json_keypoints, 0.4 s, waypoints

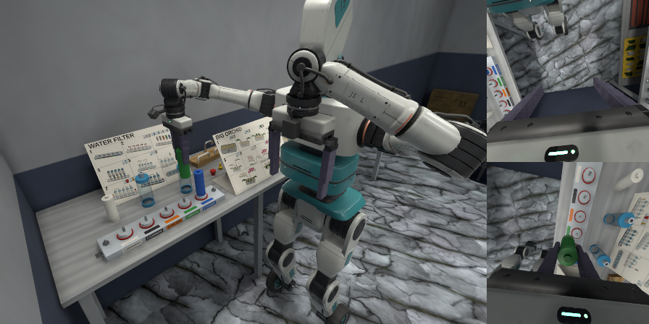R 448 -317 1075, 0 0 -100, 3 -100 0, 41. L 406 170 1185, 0 0 -100, 0 100 0, 128. Base. Camera 834 471 1516, -58 -66 -48, -74 67 -2
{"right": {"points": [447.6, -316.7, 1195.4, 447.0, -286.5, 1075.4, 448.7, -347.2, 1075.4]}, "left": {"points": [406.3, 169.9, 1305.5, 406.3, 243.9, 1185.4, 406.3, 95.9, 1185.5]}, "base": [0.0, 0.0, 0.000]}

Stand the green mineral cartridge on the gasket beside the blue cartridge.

{"right": {"points": [446.9, -356.1, 1165.4, 447.1, -330.7, 1045.4, 447.2, -381.5, 1045.4]}, "left": {"points": [406.0, 169.9, 1305.6, 406.0, 243.8, 1185.6, 406.0, 95.8, 1185.7]}, "base": [-0.1, 0.0, 0.000]}
